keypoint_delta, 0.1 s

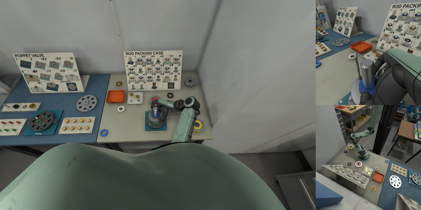R -18 783 418, -54 79 -31, -52 -2 86, 28, tips 22 24 130, 23 88 131, 8 54 76, -14 51 68. Base. Head 34 58. Camera 880, 0 85 53, 100 0 0

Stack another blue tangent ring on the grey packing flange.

R500500500492500513508500487t500504499i500496499m500500500r500499501 B500500500 E499500
